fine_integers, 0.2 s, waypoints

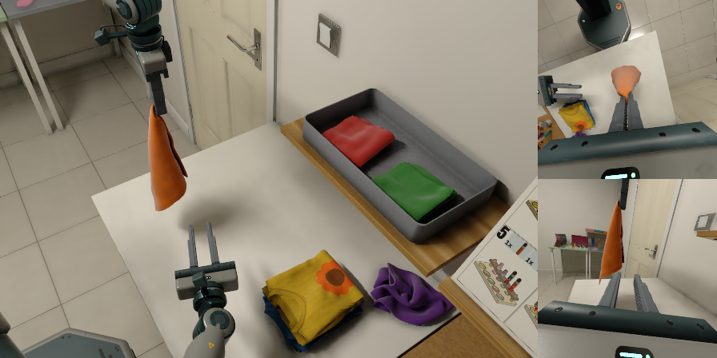R 532 -143 224, 35 94 -4, 94 -35 -1, 30. L 564 78 427, 0 0 -100, 18 98 0, 4. Base. Camera 304 -800 1115, 37 58 -73, 84 -54 0
53247,-14330,22364,-15014,-10331,-14435,2988,56410,7806,42703,2769,31284,-14,351,0,0,0

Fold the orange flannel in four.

53232,-14328,22371,-15023,-10315,-14419,2988,56393,7806,42723,2740,31293,-22,171,-11,7,1
